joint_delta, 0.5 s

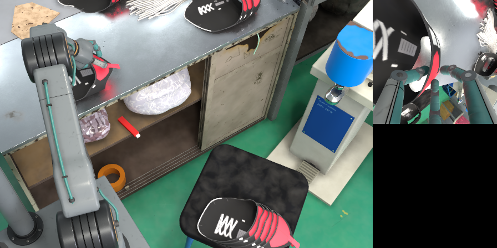R joints -73 55 81 -66 43 115, 369 597 853, 56 14 -82, 82 -22 52, 25, tips 0 -21 146, 18 10 147, -18 11 147. Torso joints 505. Camera 1 -423 2103, 32 44 -84, 83 -55 3

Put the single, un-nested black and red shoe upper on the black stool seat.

R500500500501501498482t500510500i492495500m508495500
